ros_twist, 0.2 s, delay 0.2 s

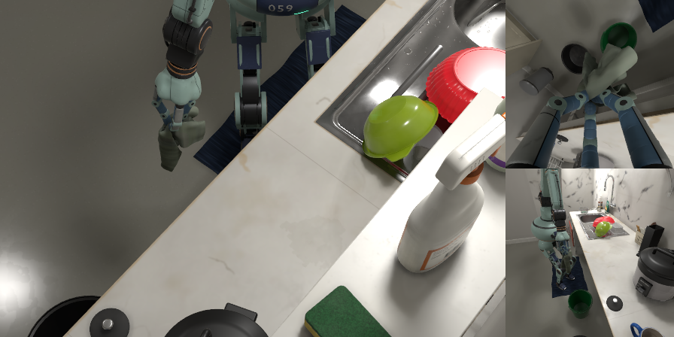R 372 -278 852, 23 -23 -95, 43 89 -12, 1, tips 0 -6 147, 6 7 146, -8 6 147. Camera 1277 -142 2401, -45 1 -89, 8 100 -2

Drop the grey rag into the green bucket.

twist: {linear: {x: -0.004, y: -0.001, z: -0.240}, angular: {x: 0.00, y: 0.00, z: 0.00}}
gripper: {position: 0.046}
thumb: {thumb_x: 0.000, thumb_y: 0.000, thumb_z: 0.000}
index: {index_x: 0.000, index_y: 0.000, index_z: 0.000}
middle: {middle_x: 0.000, middle_y: 0.000, middle_z: 0.000}
